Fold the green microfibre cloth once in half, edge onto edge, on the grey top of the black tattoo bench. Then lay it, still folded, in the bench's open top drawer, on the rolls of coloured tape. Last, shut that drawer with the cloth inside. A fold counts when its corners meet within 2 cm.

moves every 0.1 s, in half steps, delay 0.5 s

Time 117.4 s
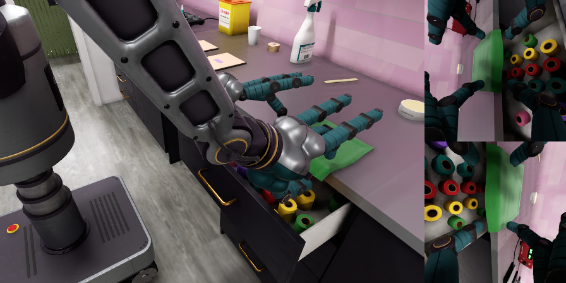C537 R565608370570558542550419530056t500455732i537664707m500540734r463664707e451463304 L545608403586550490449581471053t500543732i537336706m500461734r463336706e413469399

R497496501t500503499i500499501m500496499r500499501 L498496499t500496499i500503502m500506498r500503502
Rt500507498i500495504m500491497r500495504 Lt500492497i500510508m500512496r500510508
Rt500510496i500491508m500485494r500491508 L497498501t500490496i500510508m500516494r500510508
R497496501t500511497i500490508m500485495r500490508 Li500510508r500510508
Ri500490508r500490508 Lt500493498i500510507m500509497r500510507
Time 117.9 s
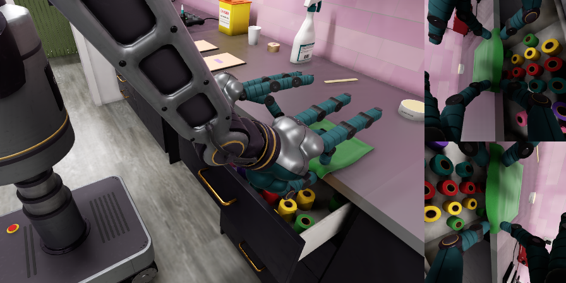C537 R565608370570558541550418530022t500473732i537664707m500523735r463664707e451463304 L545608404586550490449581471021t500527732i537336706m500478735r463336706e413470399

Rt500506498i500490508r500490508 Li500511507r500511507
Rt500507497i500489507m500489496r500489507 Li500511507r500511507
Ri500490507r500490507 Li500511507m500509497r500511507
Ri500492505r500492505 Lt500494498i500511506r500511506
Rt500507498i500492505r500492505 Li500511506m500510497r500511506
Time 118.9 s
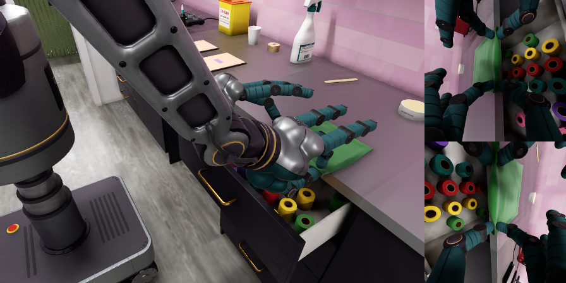C537 R565608370570558542550418530003t500482730i537638726m500513732r463638726e451464304 L545608404586550490449581471003t500519730i537367727m500487732r463367727e413470399

Lm500511496
R491488496499500504500i500497501r500497501 L491490496497500501500t500493497
R480474490497500507500i500495502r500495502 L478474489496500505500
R475454488493500512500i500495502r500495502 L473456487492500510500
R480438492491500516500t500508497i500495502r500495502 L478440489490498515500
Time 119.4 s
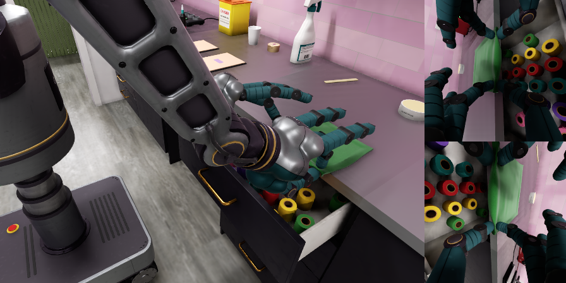C537 R565608370570558542550418530002t500482731i537633729m500513732r463633729e451464303 L545608404586550490450581471003t500518731i537376732m500487732r463376732e413470399

R500432506488500519500 L500434504488498519500
R530432521488500519500 L528436517487500521500
R547438534488500519500 L546440531488502519500t500492497
R546448529489500517500 L546448531489502517500
R529460520494500510500 L530460523491502512500
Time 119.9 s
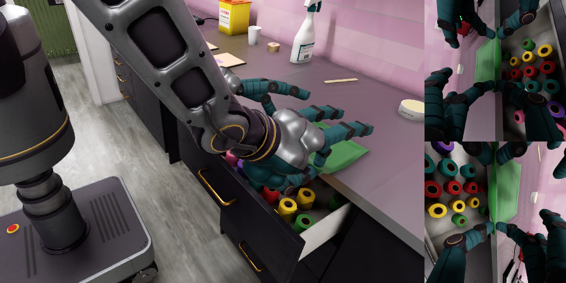C537 R561601368566564539556423532002t500482731i537626732m500513733r463626732e448452306 L541601401583554488445577467002t500519731i537376732m500488732r463376732e412458403

R512476509 L511474511
hold
R497496503
R497496503 L497498501
hold
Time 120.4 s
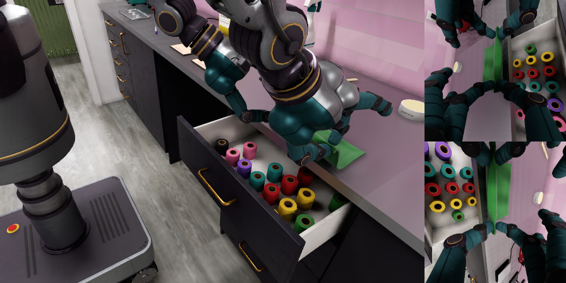C537 R569589372555576533566436538002t500482731i537625732m500513732r463625732e449441314 L549590406575564484436566461002t500519731i537376732m500488732r463376732e418444423

L497496501
hold
hold
hold
L497496501
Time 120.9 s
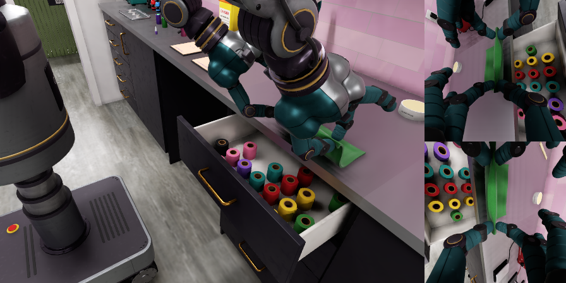C537 R570588373555577533566436538002t500482731i537625732m500513733r463625732e449441314 L550588407574564483435565460002t500519731i537376732m500488732r463376732e419441429

hold
R499496504 L501496503
R519496516497500501500 L520496514499500504500
R541500531496500505500 L543500528498502506500
R555510541496498505500 L556510537498502506500
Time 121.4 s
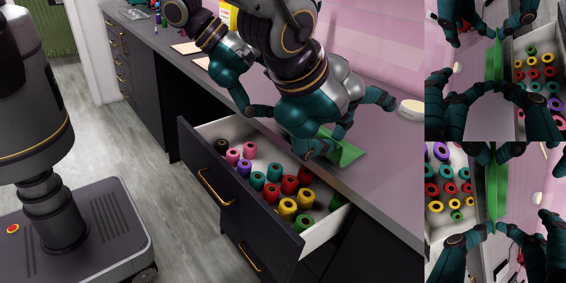C537 R570588373555576533566436538002t500482731i537625732m500513733r463625732e449441314 L550588407575564482435565460002t500519731i537376732m500488732r463376732e420441430

R550520537497500503500 L553524534
R537530526497500501500 L539532522497500501500
R529534520 L528534517e532556528
R520534514 L519534516e526554515
R515530512 L516530513e522548515
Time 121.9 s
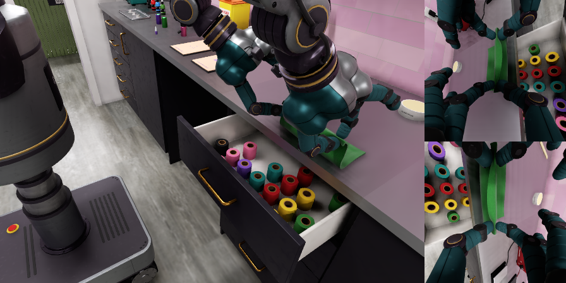C537 R576589377554578532567438539002t500482731i537625732m500513733r463625732e453443317 L556589410573566482433563460002t500519731i537376732m500488732r463376732e423443435

R510514508 L508516507e515534506
Li500499500r500499500e507518503
R501488503t500505498i500510495m500493497r500510495 L499492502t500495498i500489495m500506498r500489495
R503488503t500499500i500522488m500501500r500522488 L503490503500500500500t500501500i500478488m500497501r500478488
R507490505t500490501i500529483m500512502r500529483 L507490505t500509501i500466478m500487503r500466478
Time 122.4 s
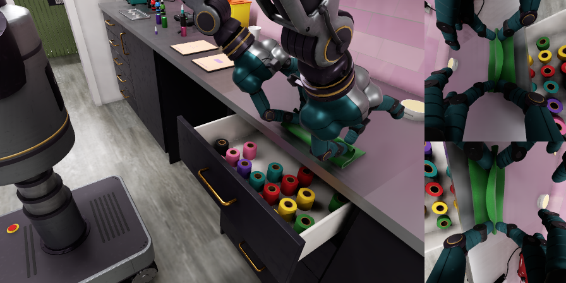C537 R585598383552580532568439541002t500482731i537625732m500513733r463625732e463453321 L566598415571567481432561460002t500519731i537376732m500488732r463376732e431454444

R507490505t500495501i500528480m500507502r500528480 L507488505t500504501i500471480m500491503r500471480
R504486506t500491501i500518486m500511502r500518486 L504486506t500509501i500483487m500489502r500483487
R502482505t500496500m500504500 L504482506t500504500m500497500
R502474505t500492500m500508500 L502474505t500508500m500493500
R503464503t500498500i500501499m500502500r500501499e494504489 L500466504t500502500m500498500
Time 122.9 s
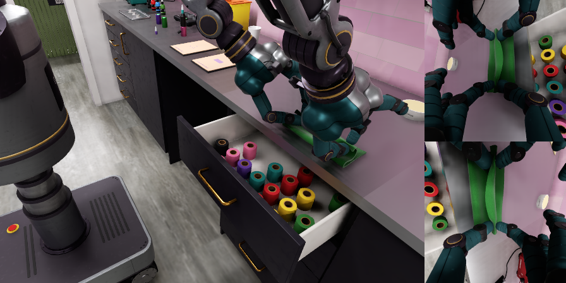C537 R587599384553579531568439540008t500479731i537646721m500516733r463646721e465454324 L568599416572567481432562460009t500521731i537353720m500484733r463353720e432456447

R502448501t500494500m500506500e488500482 L498448506t500506500m500494500
R500436494t500497500m500502500e479494477 L493436508t500502500m500498500
R502428484t500492500m500508500e474498468 L484426513t500507500m500493500
R502432473t500489500m500511500e472504461 L474434518t500511500m500489500
R500456478t500484500m500516500e483514467 L480456513t500516500m500484500
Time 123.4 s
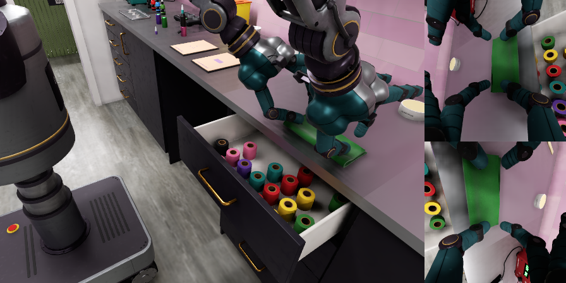C537 R589594385553579531568439540029t500470732i537664707m500528735r463664707e464452324 L569595417572567481432562460029t500530732i537336707m500473735r463336707e432454449

Rt500487500m500513500e495518481 Lt500514500m500487500
R499500502
Lt500504500
hold
hold
